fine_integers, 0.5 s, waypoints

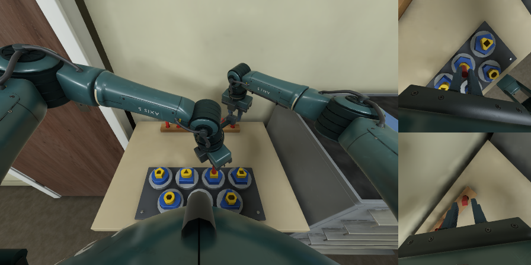R 625 -160 88, 17 -13 -98, -61 -79 0, 31. L 366 -51 111, 10 -18 -98, -87 -50 0, 14. Base. Head 0 46. Camera 110 0 514, 70 0 -72, 0 -100 0
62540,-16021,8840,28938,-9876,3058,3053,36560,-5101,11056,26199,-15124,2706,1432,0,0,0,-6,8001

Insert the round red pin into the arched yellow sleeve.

62675,-15944,7761,28847,-10139,3175,3053,36571,-5046,7326,26204,-15118,2689,0,-23,-15,0,-10,7996
